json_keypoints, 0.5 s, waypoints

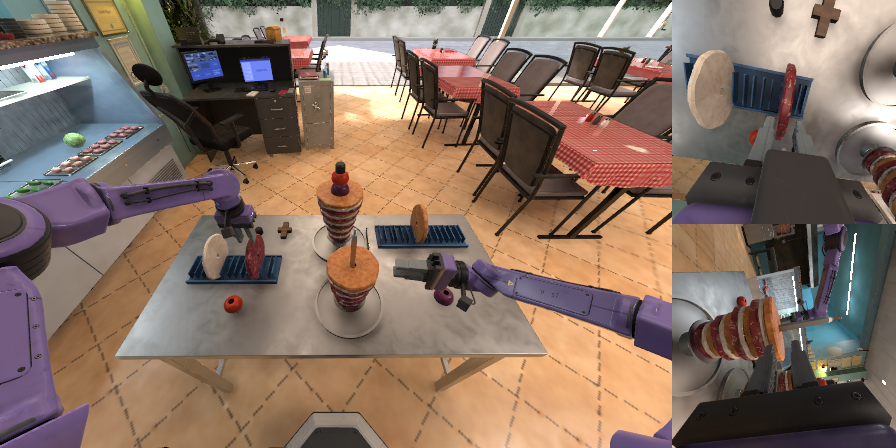R 459 -161 237, 13 99 0, 0 0 100, 23. L 602 282 195, 8 0 -100, 1 -100 0, 29. Base. Head 0 45. Camera 132 0 721, 71 0 -70, 0 -100 0
{"right": {"points": [443.4, -279.7, 237.6, 459.0, -160.8, 216.0, 459.0, -160.7, 258.8]}, "left": {"points": [591.8, 282.4, 314.5, 602.1, 258.0, 195.0, 601.6, 306.6, 194.9]}, "base": [0.0, 0.0, 0.000], "head": [0.002, 0.781]}

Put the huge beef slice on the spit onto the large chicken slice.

{"right": {"points": [474.3, -279.8, 239.6, 507.4, -168.7, 202.0, 524.5, -168.8, 241.2]}, "left": {"points": [591.7, 282.3, 314.9, 602.1, 257.9, 195.4, 601.6, 306.5, 195.2]}}
